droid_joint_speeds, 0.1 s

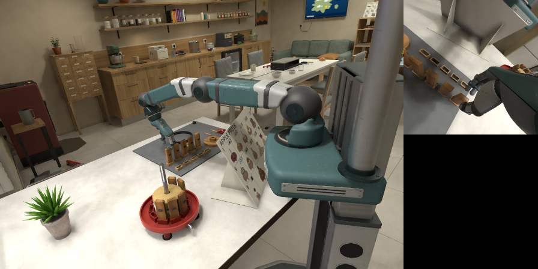R joints 22 80 29 95 -171, 630 -255 130, 17 -18 -97, -84 48 -24, 28, tips 15 25 125, 24 68 126, 6 68 125. Torso joints 728. Base. Camera 153 719 656, 26 -87 -42, -96 -25 -9

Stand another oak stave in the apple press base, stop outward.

[-0.01, 0.14, -0.05, -0.09, 0.01, 0.82, 0.001, 0.029, 0.000, 0.000, -0.030, 0.000, 0.000, -0.025, 0.000, 0.001, 0.000, 0.000, 0.00]
